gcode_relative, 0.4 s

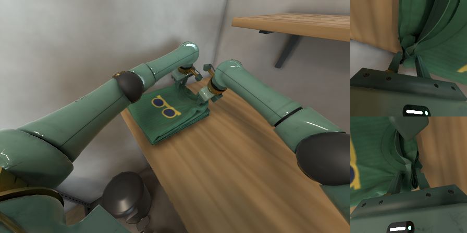R 689 142 83, 33 40 -86, 89 -44 14, 38. L 768 296 83, 29 27 -92, -89 44 -15, 38. Base. Head 28 44. Camera 221 39 422, 63 34 -69, 47 -88 0

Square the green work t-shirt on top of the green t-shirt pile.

T1 G91 G1 X13.8 Y-7.2 Z-0.8 A-1.8 B-3.6 C-0.1 S37.5
T2 G91 G1 X14.1 Y-7.4 Z-0.2 A-1.8 B-3.5 C-0.1 S37.6
